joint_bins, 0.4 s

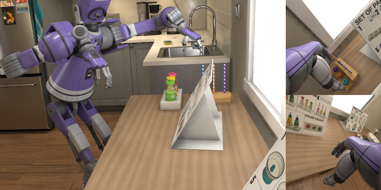R joints 71 80 -23 142 -114 95 -114, 405 -289 227, -1 0 -100, 97 -24 -1, 67, tips 15 6 125, 24 88 126, 7 88 125, -10 40 66. L joints 139 66 -96 113 72 -78 58, 533 277 263, 0 0 -100, -99 -16 0, 47, tips 15 -4 125, 15 -90 125, 6 -43 74, -10 -40 66. Torso joints 398. Base. Camera 1312 -1229 548, -57 77 -28, 81 58 -6

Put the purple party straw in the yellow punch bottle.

128 128 128 128 128 128 128 178 128 128 128 128 128 128 128 128 128 128 128 128 120 115 130 91 130 139 106 56 128 116 128 128 140 128 128 128 128 128 128 128 128 128 128 128
